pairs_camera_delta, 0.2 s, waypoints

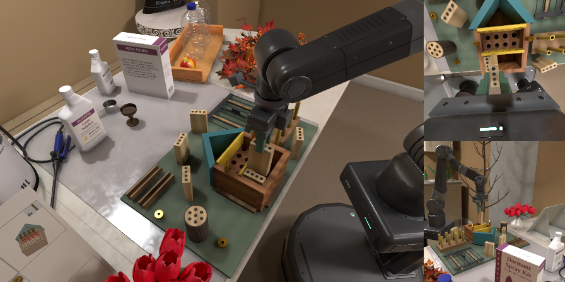R 121 7 613, 2 69 73, 57 -60 56, 20. Camera 671, -2 -69 -73

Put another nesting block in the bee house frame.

position x=+1 y=+7 z=+8 rotation rx=+0.0 ry=-0.3 rz=-0.4 grip=-20
